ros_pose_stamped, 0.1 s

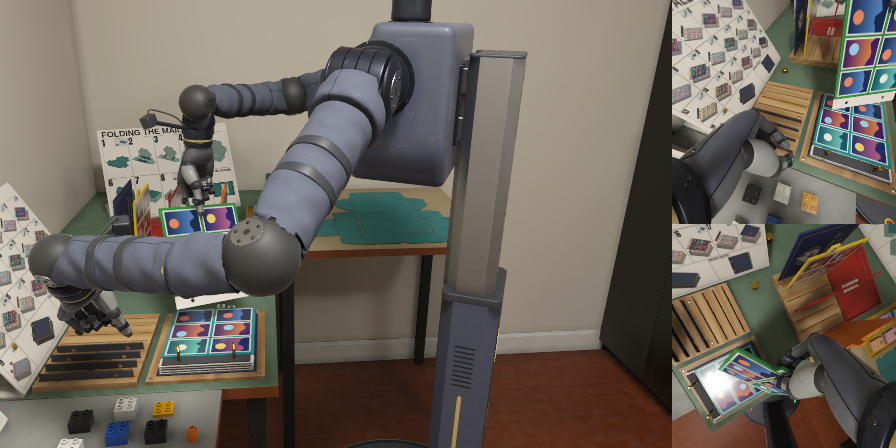R 454 96 238, -46 37 -81, 67 -45 -59, 0, tips 15 38 125, 24 53 126, 6 54 125, -10 42 56, -22 41 51. L 428 387 126, -35 -35 -87, -88 43 18, 0, tips 15 -36 124, 16 -58 125, 7 -44 74, -10 -40 66, -21 -39 60. Base. Camera -174 1056 631, 30 -89 -35, -94 -33 2
right_pose: {position: {x: 0.4539, y: 0.0959, z: 0.2381}, orientation: {x: -0.843, y: -0.440, z: 0.123, w: 0.285}}
right_gripper: {position: 0.0003}
right_thumb: {thumb_x: 0.0148, thumb_y: 0.0381, thumb_z: 0.1245}
right_index: {index_x: 0.0243, index_y: 0.0525, index_z: 0.1257}
right_middle: {middle_x: 0.0060, middle_y: 0.0541, middle_z: 0.1248}
right_ring: {ring_x: -0.0101, ring_y: 0.0423, ring_z: 0.0562}
right_little: {little_x: -0.0218, little_y: 0.0414, little_z: 0.0508}
left_pose: {position: {x: 0.4284, y: 0.3869, z: 0.1261}, orientation: {x: 0.529, y: -0.809, z: 0.053, w: 0.250}}
left_gripper: {position: 0.0003}
left_thumb: {thumb_x: 0.0150, thumb_y: -0.0357, thumb_z: 0.1242}
left_index: {index_x: 0.0157, index_y: -0.0583, index_z: 0.1254}
left_middle: {middle_x: 0.0066, middle_y: -0.0438, middle_z: 0.0743}
left_ring: {ring_x: -0.0097, ring_y: -0.0403, ring_z: 0.0660}
left_little: {little_x: -0.0215, little_y: -0.0389, little_z: 0.0598}
base: {forward: 0.0000, left: 0.0000, turn_left: 0.000}

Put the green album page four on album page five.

right_pose: {position: {x: 0.4459, y: 0.1062, z: 0.2203}, orientation: {x: -0.831, y: -0.371, z: 0.139, w: 0.389}}
right_gripper: {position: 0.0000}
right_thumb: {thumb_x: 0.0162, thumb_y: 0.0530, thumb_z: 0.1189}
right_index: {index_x: 0.0218, index_y: 0.0435, index_z: 0.1222}
right_middle: {middle_x: 0.0056, middle_y: 0.0484, middle_z: 0.1220}
right_ring: {ring_x: -0.0106, ring_y: 0.0418, ring_z: 0.0568}
right_little: {little_x: -0.0214, little_y: 0.0415, little_z: 0.0508}
left_pose: {position: {x: 0.4401, y: 0.3918, z: 0.1268}, orientation: {x: 0.440, y: -0.880, z: 0.038, w: 0.175}}
left_gripper: {position: 0.0007}
left_thumb: {thumb_x: 0.0152, thumb_y: -0.0364, thumb_z: 0.1243}
left_index: {index_x: 0.0155, index_y: -0.0581, index_z: 0.1253}
left_middle: {middle_x: 0.0066, middle_y: -0.0438, middle_z: 0.0745}
left_ring: {ring_x: -0.0097, ring_y: -0.0405, ring_z: 0.0664}
left_little: {little_x: -0.0213, little_y: -0.0389, little_z: 0.0599}
base: {forward: 0.0001, left: 0.0000, turn_left: 0.000}
